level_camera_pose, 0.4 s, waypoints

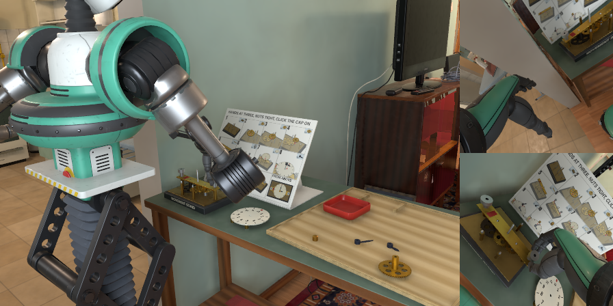R -72 470 1261, -1 100 0, 45 1 89, 25, tips 15 27 124, 23 68 125, 6 67 125, -10 41 66, -21 39 59. L -455 449 1377, -1 100 0, -68 0 -73, 96, tips 15 12 123, 21 -106 124, 4 -106 125, -13 -107 122, -28 -104 102. Base. Camera 1390, -1 29 96, 100 5 0
R482617565499600500545501589025t500500500i500500500m500500500r500500500l500500500 L386612594499600500432500427096t500500500i500500500m500500500r500500500l500500500 B500500500

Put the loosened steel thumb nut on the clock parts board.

R482617565501600501579499561004t500504500i500493500m500492500r500500499l499500499 L386612594500600500432500427096
